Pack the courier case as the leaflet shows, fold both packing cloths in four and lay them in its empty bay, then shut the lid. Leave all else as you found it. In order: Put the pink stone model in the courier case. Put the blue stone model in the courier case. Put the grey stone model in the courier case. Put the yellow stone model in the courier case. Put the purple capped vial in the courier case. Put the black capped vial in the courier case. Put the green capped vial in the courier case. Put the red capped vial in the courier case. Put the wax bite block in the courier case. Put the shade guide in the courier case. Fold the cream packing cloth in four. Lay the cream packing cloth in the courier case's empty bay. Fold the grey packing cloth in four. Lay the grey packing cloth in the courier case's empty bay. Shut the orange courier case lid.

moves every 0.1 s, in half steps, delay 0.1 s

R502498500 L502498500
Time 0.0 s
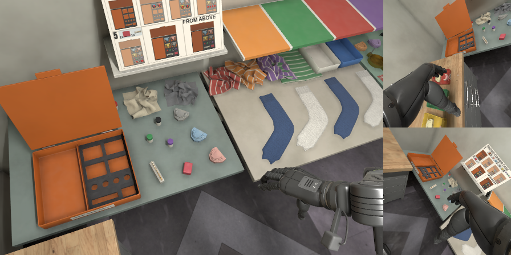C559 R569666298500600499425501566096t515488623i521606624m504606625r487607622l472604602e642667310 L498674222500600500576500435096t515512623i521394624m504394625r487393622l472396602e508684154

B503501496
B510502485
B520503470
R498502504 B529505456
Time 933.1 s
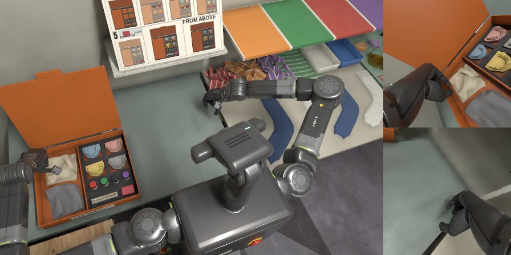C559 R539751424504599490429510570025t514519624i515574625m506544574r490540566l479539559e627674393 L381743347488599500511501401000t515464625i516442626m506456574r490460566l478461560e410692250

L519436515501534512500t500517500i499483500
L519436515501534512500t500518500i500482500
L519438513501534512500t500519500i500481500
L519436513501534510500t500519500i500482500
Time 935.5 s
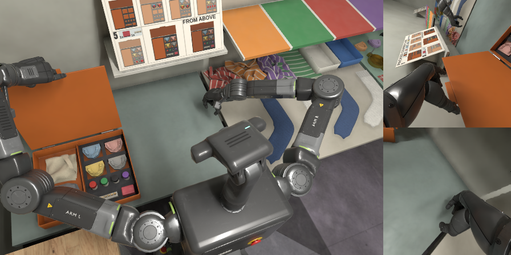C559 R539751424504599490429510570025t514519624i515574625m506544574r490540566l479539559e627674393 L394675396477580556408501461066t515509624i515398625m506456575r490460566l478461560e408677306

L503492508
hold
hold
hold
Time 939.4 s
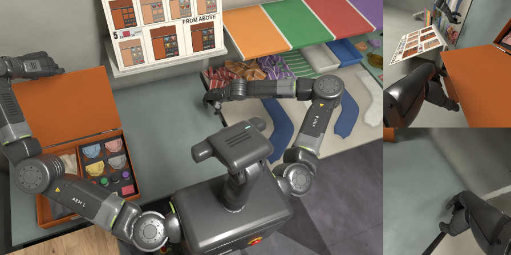C559 R539751424504599490429510570025t514519624i515574625m506544574r490540566l479539559e627674393 L391681406479578558406500465054t515503626i515411626m506456572r490460564l479461558e412676315

Lm500500497r500500497
Lm500500497r500500497l501499498
Lm500500497r500500497l500500498
hold
Lm500500497r500499497l500500498
L502496494
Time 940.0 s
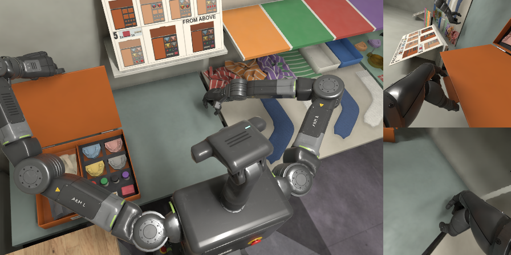C559 R539751424504599490429510570025t514519624i515574625m506544574r490540566l479539559e627674393 L391681406479578558406501465053t515503625i515412626m506456567r490460559l479460554e412676315

L505494490m500500497r500499498l500499498
L505494484
L507494480
L508492476m500499499r500499499l500499499
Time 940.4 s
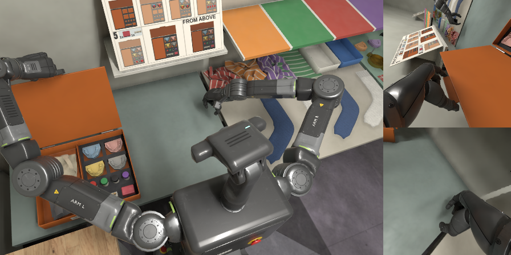C559 R539751424504599490429510570025t514519624i515574625m506544574r490540566l479539559e627674393 L392681404479578558406500465053t515503625i515412626m506456564r490459557l478459552e411677314

L510490473
L512490467
L513490461r499498499e487502461
L513490459
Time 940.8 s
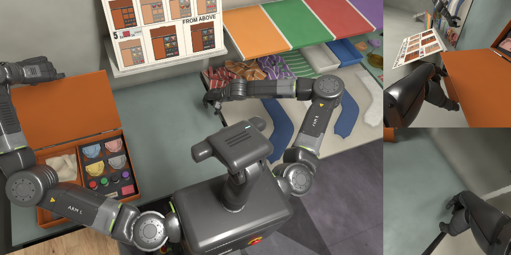C559 R539751424504599490429510570025t514519624i515574625m506544574r490540566l479539559e627674393 L394680398479578558406500465054t515503626i515412626m506455563r490458556l478458551e408678308

L513492459
L515494459
L515496459
L515496457500500500500
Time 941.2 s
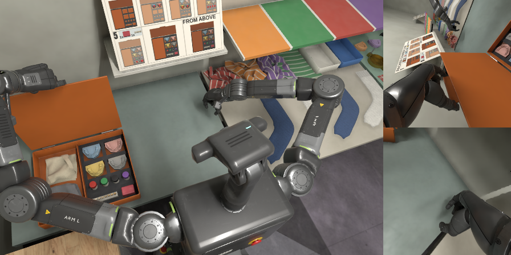C559 R539751424504599490429510570025t514519624i515574625m506544574r490540566l479539559e627674393 L397678390479578558406500465054t516502626i515411626m506455563r490457556l478458551e406680299

L517498455
L517498457
L515498457
L515500457t498491501i501514500
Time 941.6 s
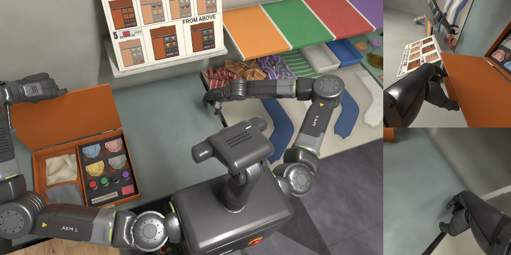C559 R539751424504599490429510570025t514519624i515574625m506544574r490540566l479539559e627674393 L400678381479578559406501465054t516502626i515411626m506455563r490457556l478458551e404682290

L515502457
L517504457
L517506457
L515506457
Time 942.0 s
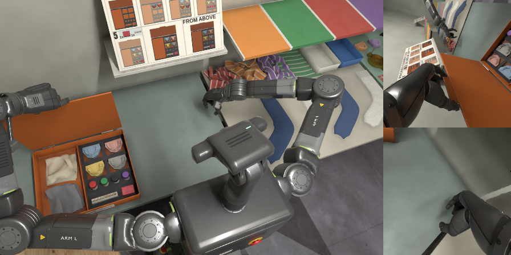C559 R539751424504599490429510570025t514519624i515574625m506544574r490540566l479539559e627674393 L403680373479578559406501465054t516502625i515412626m506455563r490457556l478458551e404685281

L515506459
L515508459t497491501i502514500
L513510459
L515510459
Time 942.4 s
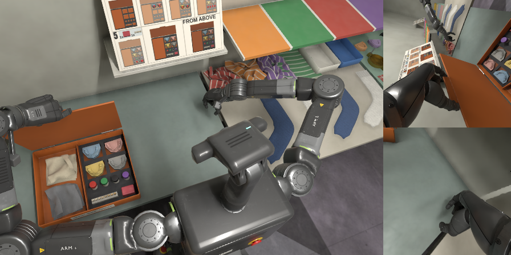C559 R539751424504599490429510570025t514519624i515574625m506544574r490540566l479539559e627674393 L406682364479578559406501465054t516502625i515411626m506455563r490457556l478458551e404687273

L515510461
L515512463
L515514463496500500500t496491501
L515514461
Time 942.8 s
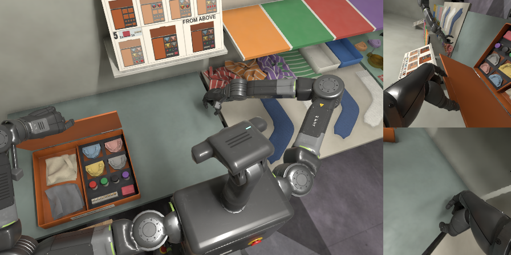C559 R539751424504599490429510570025t514519624i515574625m506544574r490540566l479539559e627674393 L409685356479578558406501465054t516502625i515411626m506455563r490457556l478458551e406689263

L515516461496502500500
L513518463494502500500e510510469
L512520465e510510471
L512520465496502500500e510510469
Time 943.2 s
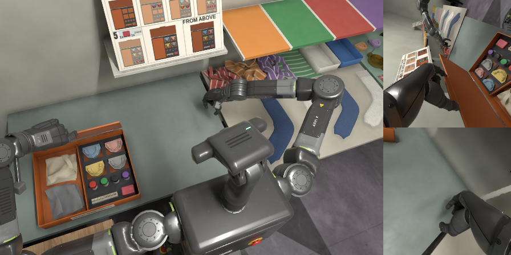C559 R539751424504599490429510570025t514519624i515574625m506544574r490540566l479539559e627674393 L412689348479580556406501465054t515502625i515411626m506455563r490457556l478458551e408690255

L512520467496502500500e510510469
L512522467496500500500
L510522467496500500500
L510520473496502500500t496491501
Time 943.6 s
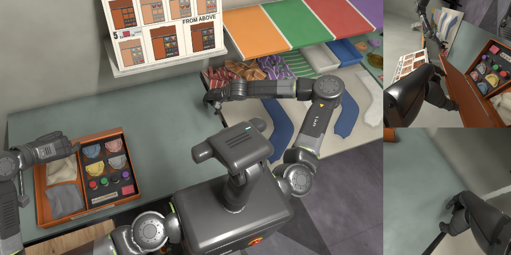C559 R539750424504599490429510570025t514519624i515574625m506544574r490540566l479539559e627674393 L415694341480581555407501464054t515502625i515411626m506455563r490457556l478458551e411693248

L507516480496502500500
L505512486
L503508490
hold
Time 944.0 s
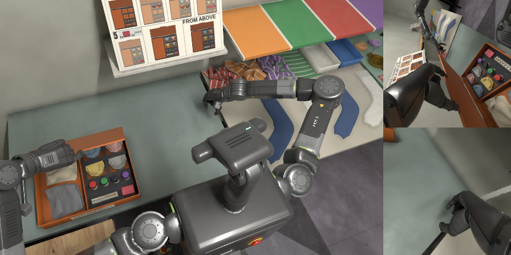C559 R539750424504599490429510570025t514519624i515574625m506544574r490540566l479539559e627674393 L416697337481582553406501465054t515502625i515411626m506455563r490457556l478458551e414694243

L500500500498500500500
hold
hold
L500502496
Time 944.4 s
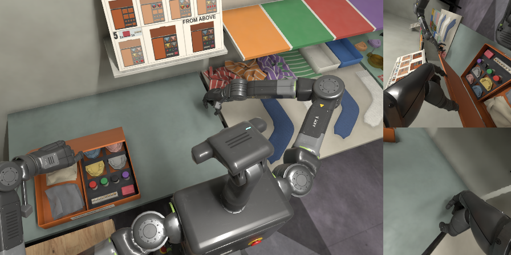C559 R539750424504599490429510570025t514519624i515574625m506544574r490540566l479539559e627674393 L416697336481583553407501465054t515502625i515411626m506455563r490457556l478458551e414694242

L503506492498502502500
L505510488
L505514484498500500500
L507520480496500500500
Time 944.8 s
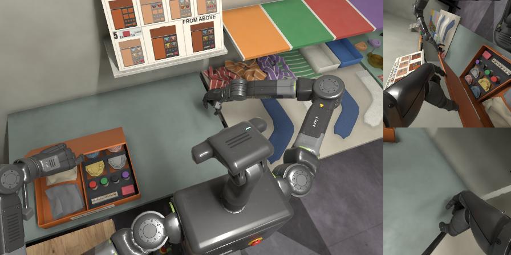C559 R539750424504599490429510570025t514519624i515574625m506544574r490540566l479539559e627674393 L417699334481583552406501465054t515502625i515411626m506455563r490457556l478458551e415695240

L508524476496502500500
L508528474496502500500
L508530476
L505530478496500500500
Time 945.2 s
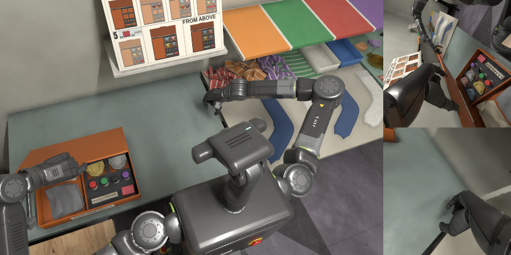C559 R539750424504599490429510570025t514519624i515574625m506544574r490540566l479539559e627674393 L419705329482584550406501465054t515502625i515411626m506455563r490457556l478458551e419696235

L505530480
L505530480496502500500
L505530480496502500500
L505530482496500500500
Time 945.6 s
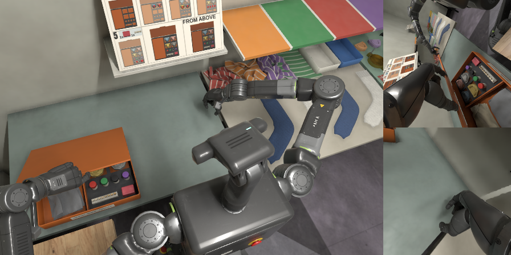C559 R540750424504599490429510570025t514519624i515574625m506544574r490540566l479539559e627674393 L421711324483586549406501465053t514502625i516411626m506455563r490457556l478458551e424697229

L505532482496500500500e517508483
L503532480496500500500e517510485
L503532482496500500500t499492501
L503532484i501514500
